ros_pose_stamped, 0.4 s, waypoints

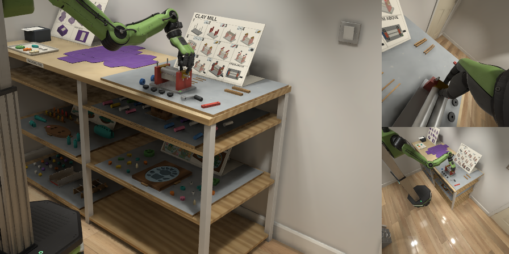R 496 -517 108, -1 11 -99, -16 -98 -10, 6, tips 15 34 126, 15 67 125, 6 44 72, -10 41 64. Base. Camera -1208 -1503 652, 81 45 -38, 50 -87 3
pose: {position: {x: 0.4958, y: -0.5165, z: 0.1079}, orientation: {x: -0.996, y: 0.078, z: 0.010, w: 0.052}}
gripper: {position: 0.0061}
thumb: {thumb_x: 0.0154, thumb_y: 0.0340, thumb_z: 0.1256}
index: {index_x: 0.0153, index_y: 0.0667, index_z: 0.1254}
middle: {middle_x: 0.0064, middle_y: 0.0435, middle_z: 0.0720}
ring: {ring_x: -0.0098, ring_y: 0.0407, ring_z: 0.0639}
base: {forward: 0.0000, left: 0.0000, turn_left: 0.000}

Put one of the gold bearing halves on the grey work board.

pose: {position: {x: 0.4920, y: -0.5193, z: 0.1162}, orientation: {x: -0.996, y: 0.074, z: 0.020, w: 0.048}}
gripper: {position: 0.0000}
thumb: {thumb_x: 0.0173, thumb_y: 0.0565, thumb_z: 0.1173}
index: {index_x: 0.0181, index_y: 0.0502, index_z: 0.1206}
middle: {middle_x: 0.0064, middle_y: 0.0435, middle_z: 0.0682}
ring: {ring_x: -0.0098, ring_y: 0.0407, ring_z: 0.0596}
